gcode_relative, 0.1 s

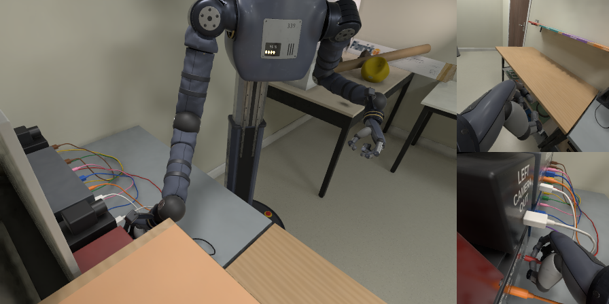R 414 -507 50, 31 -38 -87, -87 -49 -10, 0, tips 16 35 106, 19 56 109, 7 45 63, -10 43 56, -22 41 51. L 336 241 268, 19 -74 -64, -97 -25 0, 11, tips 18 -29 107, 17 -65 108, 6 -43 74, -10 -40 66, -21 -39 59. Base. Camera 952 -365 786, -78 21 -59, 22 97 6

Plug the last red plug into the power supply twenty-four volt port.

T1 G91 G1 X0.4 Y-0.2 Z-0.6 A0.0 B0.0 C0.0 S0.1
T2 G91 G1 X0.0 Y0.0 Z0.0 A0.0 B0.0 C0.0 S10.9
